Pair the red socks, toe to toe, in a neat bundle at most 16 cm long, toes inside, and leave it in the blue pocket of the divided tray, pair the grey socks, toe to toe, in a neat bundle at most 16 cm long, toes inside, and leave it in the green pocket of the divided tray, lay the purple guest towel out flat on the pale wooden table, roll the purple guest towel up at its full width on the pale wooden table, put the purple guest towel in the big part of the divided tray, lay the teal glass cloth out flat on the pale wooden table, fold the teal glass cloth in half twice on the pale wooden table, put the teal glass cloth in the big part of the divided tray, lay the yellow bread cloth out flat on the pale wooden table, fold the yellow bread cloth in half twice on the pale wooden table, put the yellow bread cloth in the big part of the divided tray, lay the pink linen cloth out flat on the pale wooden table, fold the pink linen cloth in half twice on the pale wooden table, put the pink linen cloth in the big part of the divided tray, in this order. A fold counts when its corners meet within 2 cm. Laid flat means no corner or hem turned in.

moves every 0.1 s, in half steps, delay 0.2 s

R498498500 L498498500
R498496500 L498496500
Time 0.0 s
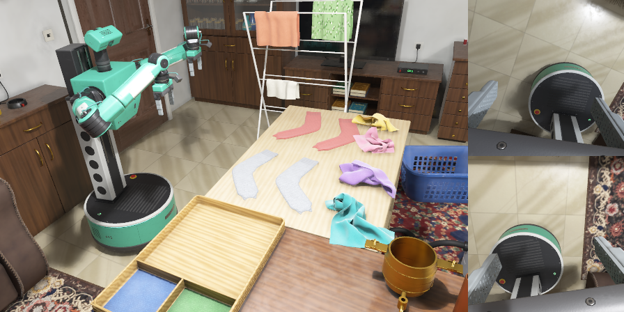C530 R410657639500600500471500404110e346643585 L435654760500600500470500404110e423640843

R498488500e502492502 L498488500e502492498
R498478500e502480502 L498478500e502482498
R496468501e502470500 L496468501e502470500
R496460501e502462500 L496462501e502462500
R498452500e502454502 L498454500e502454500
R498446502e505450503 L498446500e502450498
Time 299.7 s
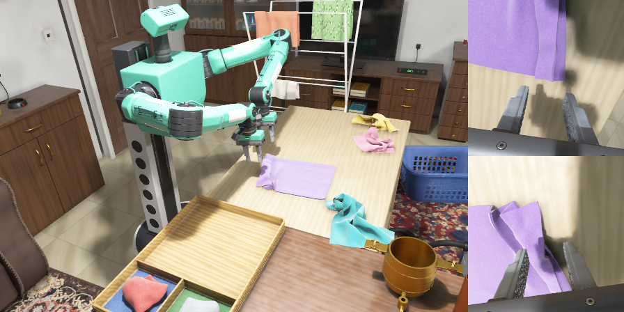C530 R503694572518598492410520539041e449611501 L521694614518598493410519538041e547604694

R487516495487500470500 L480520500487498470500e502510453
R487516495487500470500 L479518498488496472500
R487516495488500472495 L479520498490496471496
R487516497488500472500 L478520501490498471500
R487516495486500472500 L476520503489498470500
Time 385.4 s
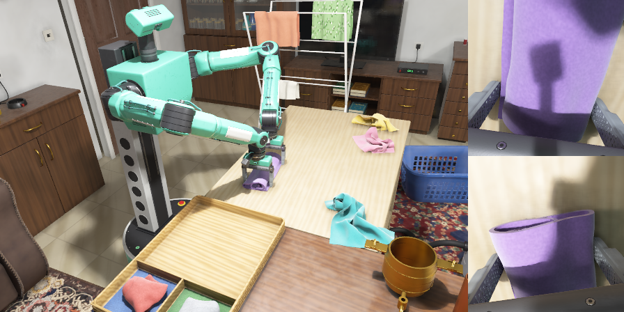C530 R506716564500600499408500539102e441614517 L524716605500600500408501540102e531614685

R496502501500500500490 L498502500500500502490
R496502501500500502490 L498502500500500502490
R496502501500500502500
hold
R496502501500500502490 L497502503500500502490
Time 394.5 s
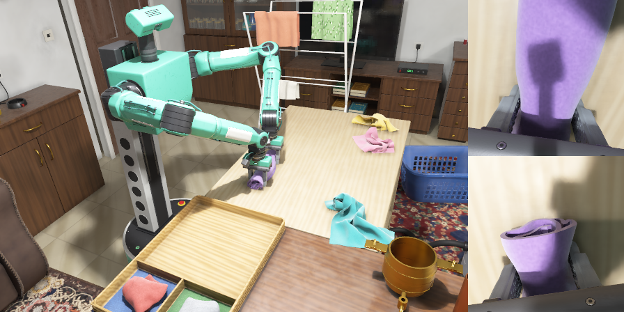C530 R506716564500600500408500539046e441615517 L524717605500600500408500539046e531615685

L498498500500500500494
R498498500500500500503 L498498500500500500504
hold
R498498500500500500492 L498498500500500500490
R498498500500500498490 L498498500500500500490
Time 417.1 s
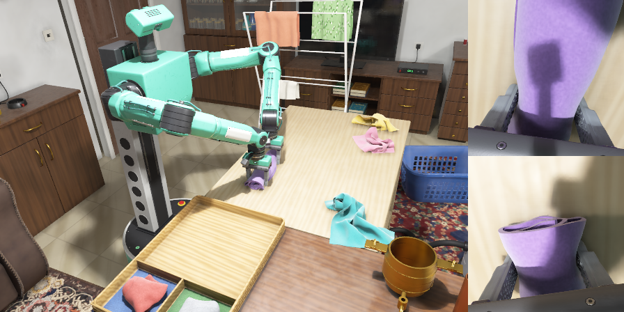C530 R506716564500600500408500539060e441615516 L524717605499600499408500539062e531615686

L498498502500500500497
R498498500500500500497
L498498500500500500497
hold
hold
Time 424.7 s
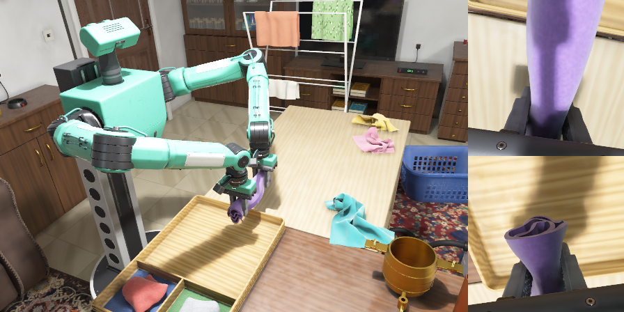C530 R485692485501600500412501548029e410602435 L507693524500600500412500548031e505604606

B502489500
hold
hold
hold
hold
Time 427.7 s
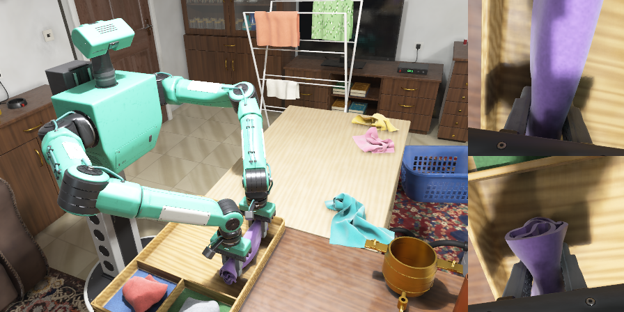C530 R478711443500600500412500548029e396616418 L501711482500600500412500548031e493622565

hold
R502506498500502500504 L502502498500500500497
R505508497500502500517 L503506493500500500514
R505508497 L501508494
R502506502500500500533 L497508495500500500536
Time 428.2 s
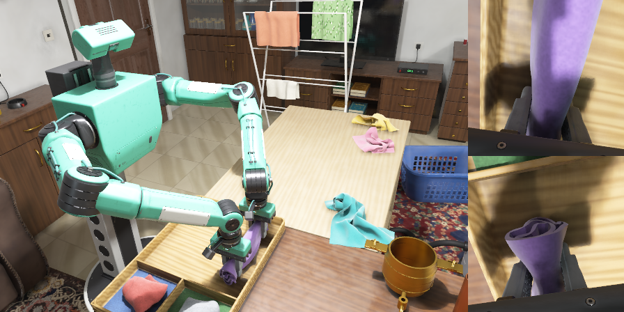C530 R479712442500600500412500548040e396616418 L501712482500600499412500548032e493622565

R493504504 L492504500
R487500505500500500530 L486500503500500500531
R485492505 L486492503
R489480504500500500504e515478513 L490482502500500500503
R494460501e515468513 L494462501e512474528
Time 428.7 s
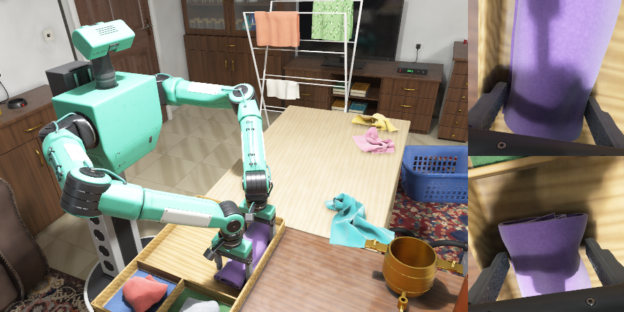C530 R478712443500600500412500548097e396616418 L500713482500600499412500548098e493622565

R498442500 L494442501500500500503e513460530
R500428498 L494426501e513454532
R496424501500498500496 L493424504500498500493e514458536
R493424508500488500500 L496426511500494500500e515456542
R488424513500478500489 L498428519500490500492e517456550
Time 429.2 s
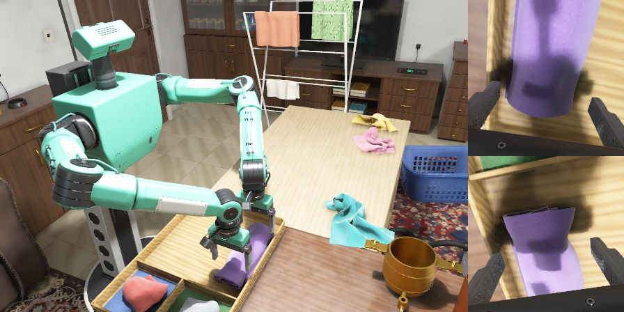C530 R478699444500600500412500548101e392607417 L499699483500600499412500548104e494613568

R480424521500474500500 L499428533502486500500e520454563
R473426528500474500493 L500428547502486500494e520452575
R471424535500472500500 L502426559500486502500e521450588
R471424539500474500497 L501428563500488502496e518454592
R477436534500478502500 L503436553500490500500e514462585
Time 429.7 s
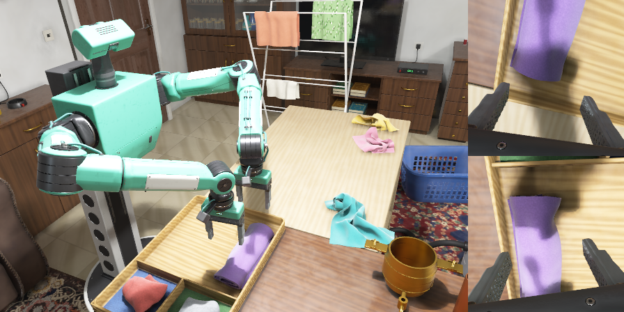C530 R474679449501600499405501530083e386597417 L499680491500600499408501539084e496599579

R479456527500484502500 L501452541500492500500e511474571
R486478513 L500474520
L499494506
hold
hold
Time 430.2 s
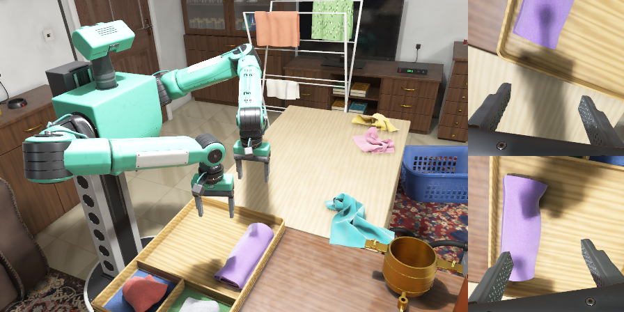C530 R469666456500600499401500516080e383593417 L500668502500600499405500532080e497592589

hold
hold
hold
R495504497 L497502497
hold
hold
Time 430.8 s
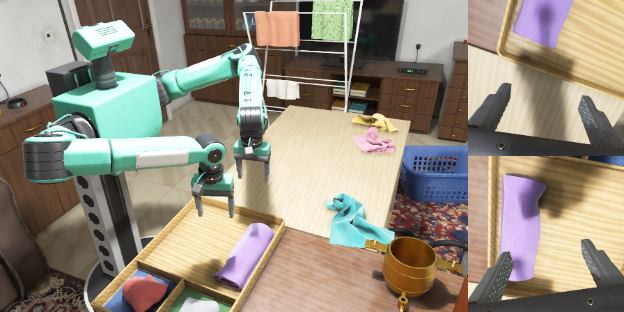C530 R469666456500600500401500516080e383593417 L500668502500600499405500532080e497593589

hold
hold
B500506500
B501518500
B501531499
B502543499
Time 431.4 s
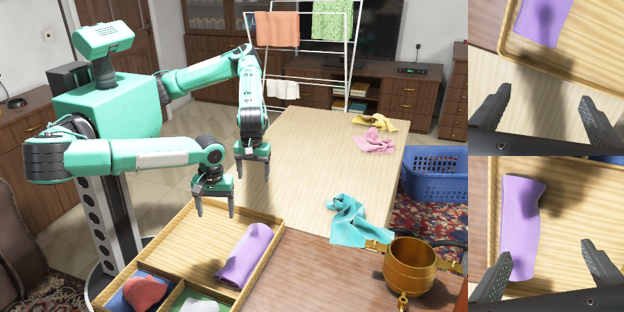C530 R470667457500600500401500516080e384593420 L501668503500600499405500532080e499593591

R501500504 B502553500
B502560500
B502565499
B502567499
B502566500
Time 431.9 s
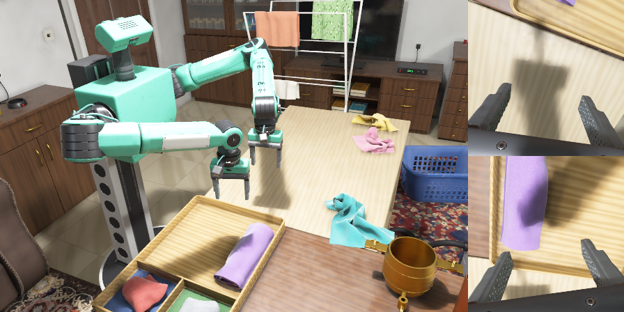C530 R484667482500600499401500516080e398593443 L515668528500600499405500533080e513593615

B502563500
B502557500
B502548499
B502536499
R504494518498498500500 B502526500
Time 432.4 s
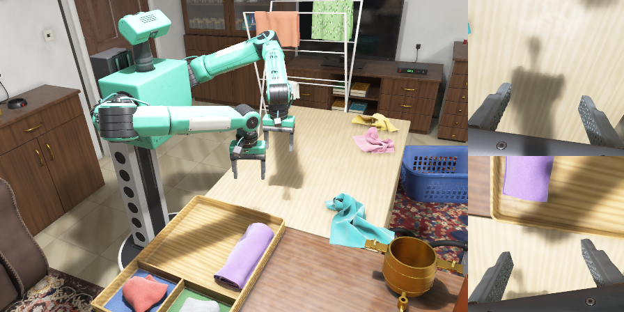C530 R499668506500600500401500517080e416592471 L530668551500600500406500533080e529593643

B500514501
hold
hold
R497500495 L497500495502500500500
hold
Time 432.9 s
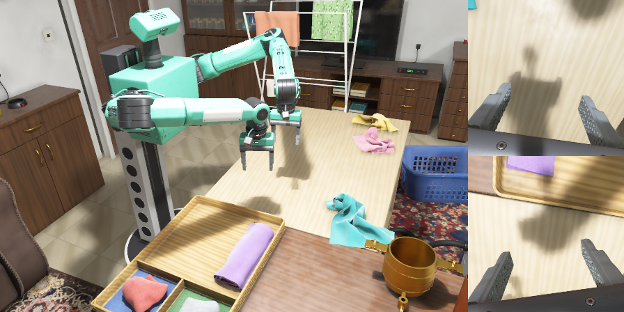C530 R503667514500600500401500516080e420592477 L534668559500600499406500533080e533593651

hold
hold
hold
hold
hold
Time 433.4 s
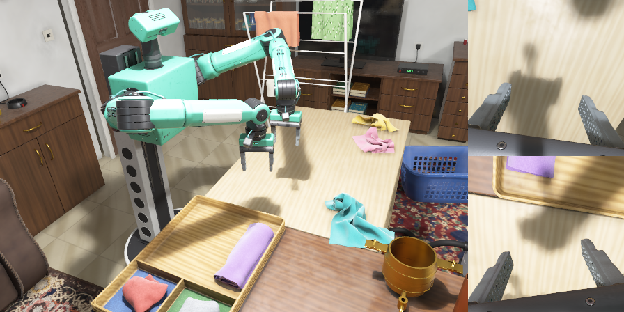C530 R503667514500600500401500516080e420592477 L534668559500600500405500533080e533593650

hold
R504498501498494500500 L502498502498494500500
R512498499498486498503 L509498502498488500500
R520498500498476498500 L515498501496482499500
R526500497496470499500 L519498502496476499500
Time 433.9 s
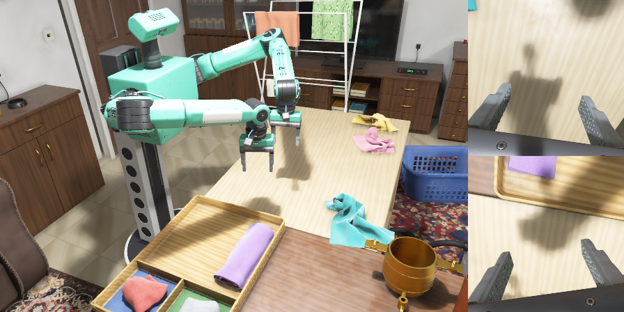C530 R505667513500600499401501512083e421592478 L535668559500600499404500529080e533593651

R528500496495466497500 L519498502496474499500
R528500496495466497504 L519496502496474499500
R527500494495466497500 L518496500494474499500
R529502494495466497500 L519494502494474499500e499496504
R529500494495466497500 L519496504496474499500
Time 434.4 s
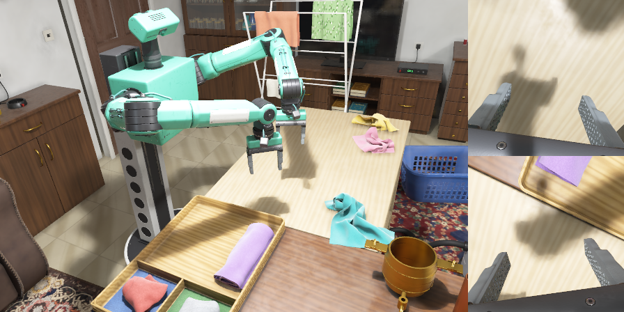C530 R512667512503600496402502482087e426594479 L540668559501600495400501507080e534593653

R530498496495466497504e523504511 L519494502496474499500
R530498496495466497500 L519496502494472499500
R530500496493466497500 L519496502494474499500
R530502496493466497500 L517496503496474499500
R532502495495468497504 L515496501496474499500
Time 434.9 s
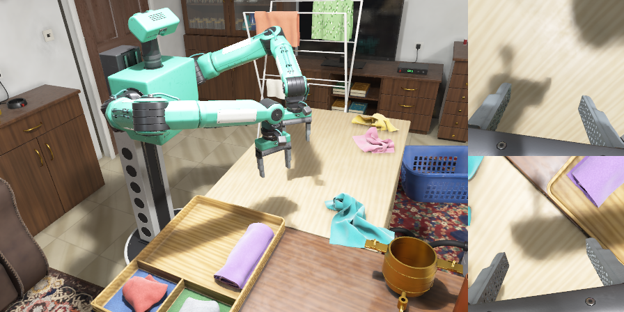C530 R520668510507600493412503453091e431596482 L546667559503600491402502483080e534592655

R532502495495468497500 L516496501495474497500
R530500496495466497500 L517498503493474497500
R530500496495466497500 L517498503494474499500e498498500
R530500496495466497504 L517498504496474499500
R530500496495466497500 L519496502496474499500
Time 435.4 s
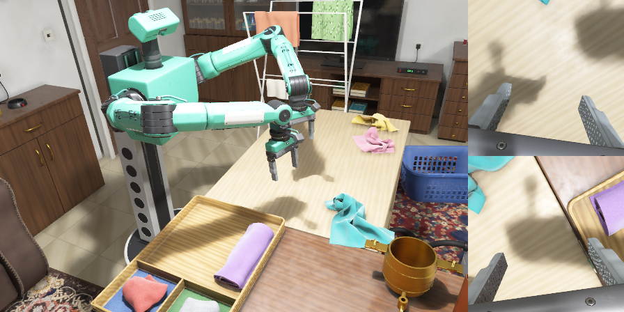C530 R529669508511599492430502429095e435599484 L550667559507599487408501460080e534591656

R530500496495468497500 L519498502496474499500
R524500497496474499500e519506510 L517500503496478499500
R516500499498482498500e514502509 L511500502496484501500
R506498499498490498500e507502505
R500498500 L498498502
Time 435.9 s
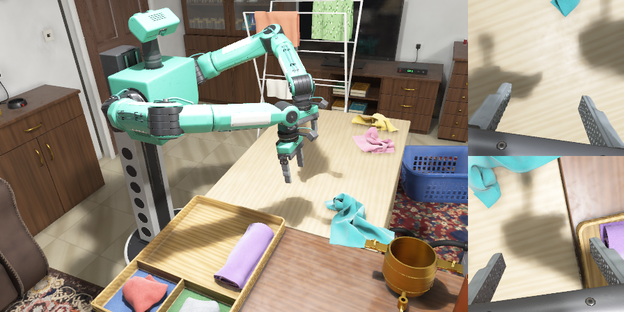C530 R536669507515599492450500413099e439600486 L555667559510598486418500442080e533590656

hold
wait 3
R498496502 L498498502
R499494504 L499496504
hold
hold
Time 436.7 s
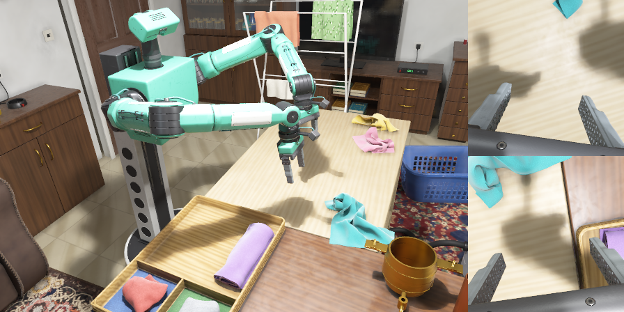C530 R536669507515598491452500412099e439600486 L555667560510598485419499441080e533590657

hold
R497498495504506499503
R495498487506514501495 L500498500
R493500477508524500500
R492502471511530502490 L498498502
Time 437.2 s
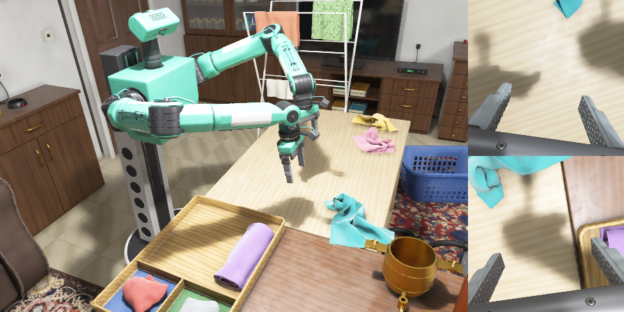C530 R536669506515599493448502415100e439601485 L555667560510598485419499441080e534590657

R493504469513532501500 L499498504
R496504470513532501496 L501498506
R498506472513534501500 L499498506
R500506471513534501496 L497498507
R500506473513534501500 L497496507
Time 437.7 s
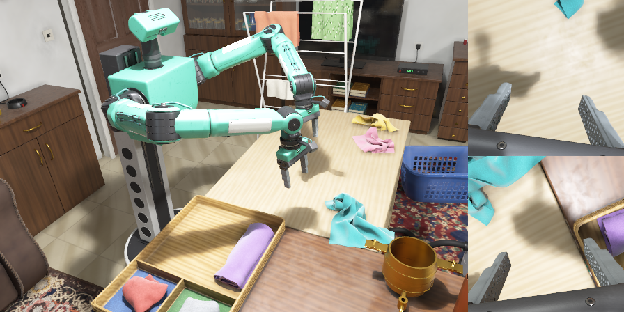C530 R535670498513599500426509433086e437604483 L556667560510598485419499441080e534590658

R501506475512532499496
R502508479512532499500 L499498504
R502508481513534501496 L499498506
R504510481513534501500 L500498508
R504510481513532501496 L500496508
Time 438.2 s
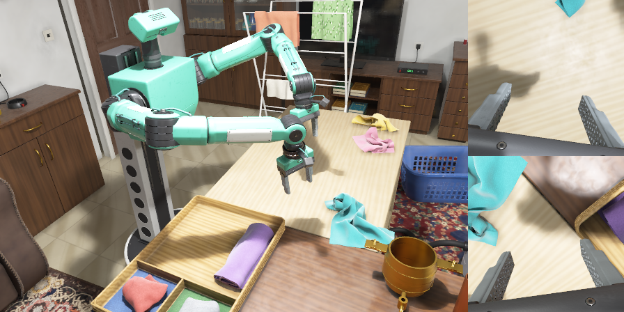C530 R536673491513599507409515460074e436607481 L556667561510598485419499441080e534590659

R506512482513532501500e509514504 L498498509
R508512482513534501496 L498498509
R509514484513534501500 L498498509
R509516484512532499497 L500498508
R511516483512532499500 L500496508
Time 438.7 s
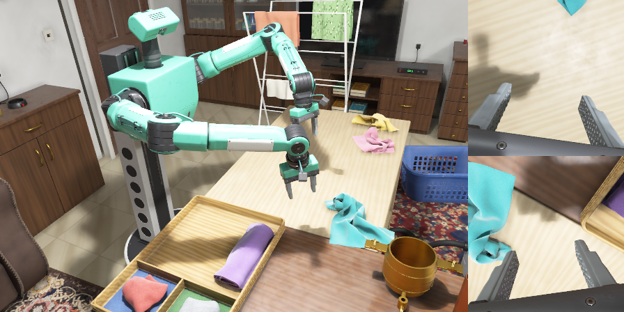C530 R538676486514598515402516491066e437611481 L556666563510598485419499441080e534589660

R511518483511534502496 L500498510
R512518487513534501500 L498498511
R514516489513534501496 L498500511
R514516487512532499500 L498498511
R514518487512532499496 L499496513502500498500
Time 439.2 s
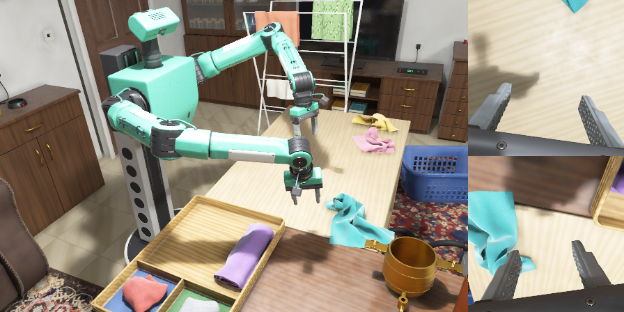C530 R541681482519596521403514522055e439616482 L556666565510598485419499441080e534589662

R514520487513532501500 L499496513
R516520488513534501496 L497496513
R518522490513534501500 L499496513
R518520490510534500496 L501496512
R518522490511532502500 L498496511
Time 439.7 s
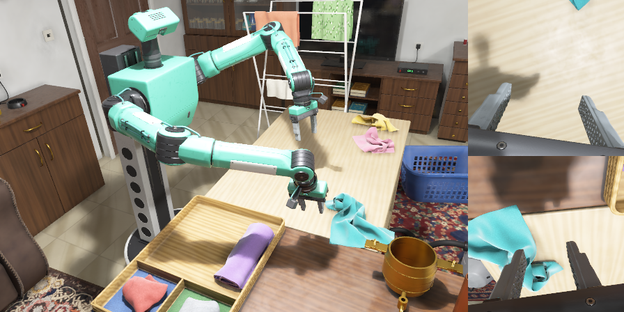C530 R546687478525594525414509551047e442621484 L556666568511598486419501441080e534589665

R520522488512532499496 L496498509
R518526490512534499500 L498498511
R519526492512534499500 L501498512
R521528493511530494500 L501496512
R525534495508528490496 L499496515e497498505
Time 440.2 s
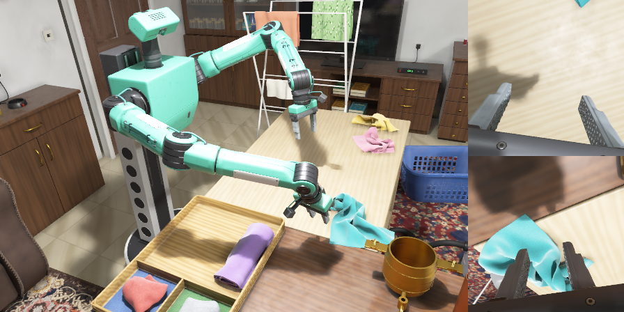C530 R551694475532591527433501574039e445627486 L556666570511598486419501441080e534588667

R526540497508528488500e508532510 L499496515
R529544502507528486500 L497494517
R531546502505528487500 L500492518
R529550504505526487497 L500494518
R525544501506522489500 L499496516
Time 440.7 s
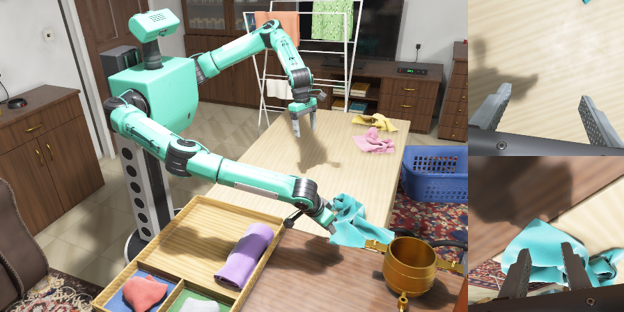C530 R559705475547585524454501589035e446635488 L556665574511598486419501442080e534588671

R516532501504516491500 L498498511
R509514502 L497498507
hold
hold
hold
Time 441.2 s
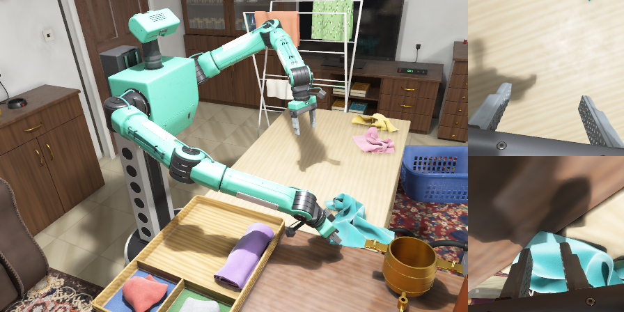C530 R564713475555581520465501594032e448641490 L556665576511598486419501441080e534588673

hold
R498502500500502500503
R500508500500502500496 L498498500
R500510502
R500508502
R500504502
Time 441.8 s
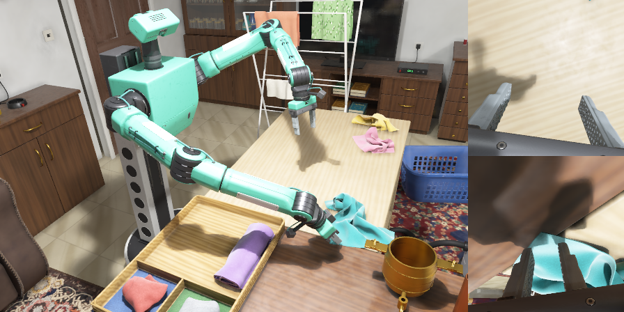C530 R564714474555581520465500594028e449642491 L557665576511598486419501441080e534588673

hold
hold
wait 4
R494496501
hold
hold
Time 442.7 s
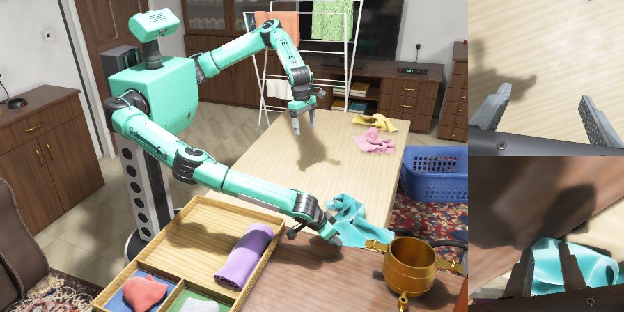C530 R564715474555581520465500594028e449643492 L557665576511598486419501441080e534588673

hold
hold
R499498504
R501500504
R501502504
R498502502
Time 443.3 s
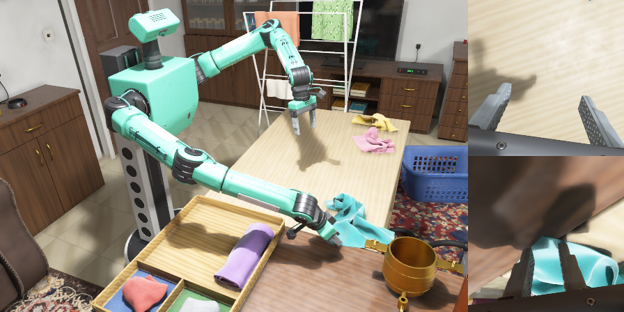C530 R565715474555581520465501594028e450643492 L556665576511598486419501441080e534588673

R499504504
hold
R497502503
hold
R497504503
R497504503500500500493
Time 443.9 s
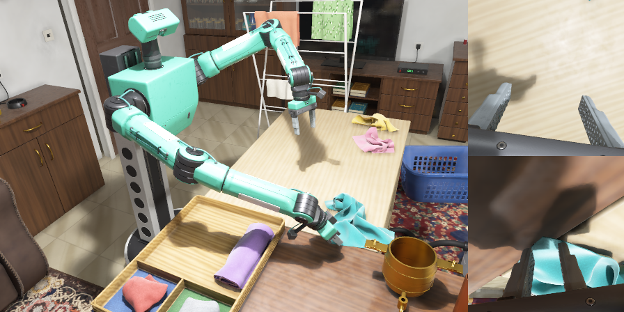C530 R565715474555581520465501594028e450644493 L556665576511598486419501441080e534588673

hold
hold
hold
R497504503500500500497
hold
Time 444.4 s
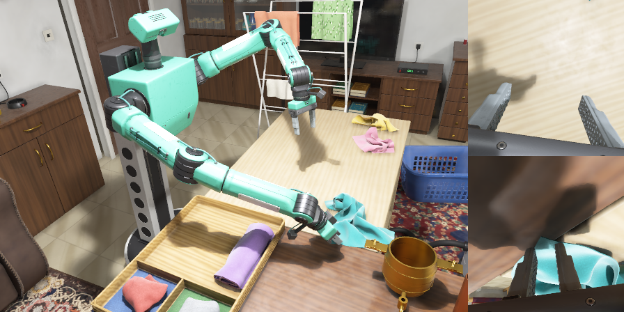C530 R565715475555581520465501594022e450644493 L556664576511598486419501441080e534588673

R496504501500500502496
hold
R497504503500500500495
hold
R495504503500498500497
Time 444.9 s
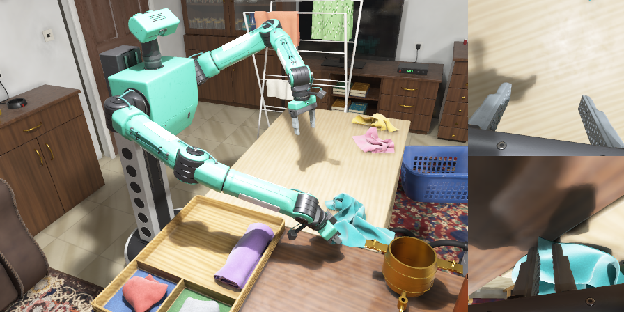C530 R565715474555581520466500594010e450644493 L556665576511598486419501441080e534588673

hold
R497504503498500502497
hold
R496504501500500500507
hold
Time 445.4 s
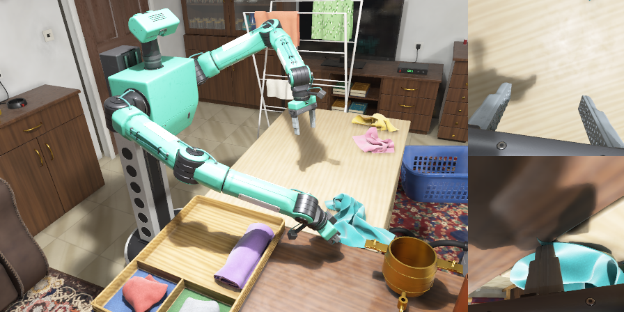C530 R565715475555581520465501594000e450644493 L556664576511598486419501441080e534588673

hold
hold
R497504503498500502495
hold
hold
R495504503500500500500
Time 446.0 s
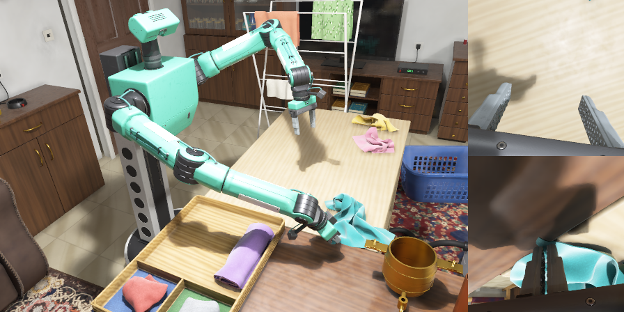C530 R565715474555581520465501594000e451644493 L556664576511598486419501441080e534588673

hold
hold
hold
hold
R493504506
R488504511
